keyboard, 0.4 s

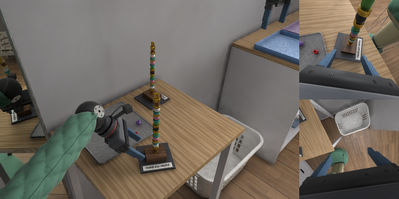R 481 349 971, 0 100 0, 80 0 60, 110. L -31 643 595, 66 74 11, 17 0 -99, 76. Base. Camera 712, 1 60 80, 100 -1 0

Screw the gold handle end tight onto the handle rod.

L> d14 f17 w2
